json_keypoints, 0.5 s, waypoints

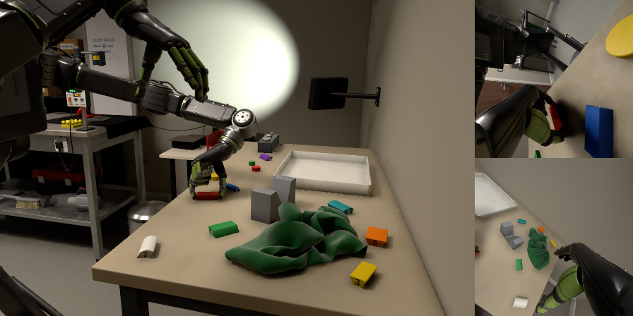R 521 -71 295, 0 0 -100, 100 0 0, 96, tips 15 -12 123, 21 106 124, 4 106 125, -13 107 122, -28 104 102. L 523 160 14, 11 -52 -85, 98 20 0, 34, tips 15 -13 125, 15 -80 126, 6 -44 71, -10 -40 63, -21 -39 57. Base. Camera 746 -678 346, -16 95 -26, 99 17 0
{"right": {"points": [521.8, -70.8, 414.8, 463.4, -70.9, 295.0, 579.4, -70.9, 294.6], "thumb": [14.9, -11.9, 123.1], "index": [21.1, 105.6, 124.2], "middle": [3.9, 106.2, 125.3], "ring": [-12.6, 106.7, 121.6], "little": [-28.2, 104.3, 102.2]}, "left": {"points": [509.8, 223.0, 116.0, 549.1, 165.9, 14.5, 496.6, 155.0, 14.4], "thumb": [15.0, -13.1, 124.7], "index": [15.4, -79.7, 125.5], "middle": [6.1, -43.7, 70.7], "ring": [-9.9, -39.9, 62.7], "little": [-21.1, -39.2, 56.7]}, "base": [0.0, 0.0, 0.000]}

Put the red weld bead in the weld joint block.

{"right": {"points": [521.8, -70.8, 414.8, 463.5, -70.9, 294.9, 579.5, -70.8, 294.7]}, "left": {"points": [509.7, 222.4, 136.9, 541.6, 163.8, 35.3, 503.8, 156.0, 35.3], "thumb": [15.8, -29.1, 122.3], "index": [16.8, -64.3, 123.2], "middle": [6.1, -43.8, 64.2], "ring": [-9.9, -41.0, 58.2], "little": [-20.9, -40.2, 52.0]}}
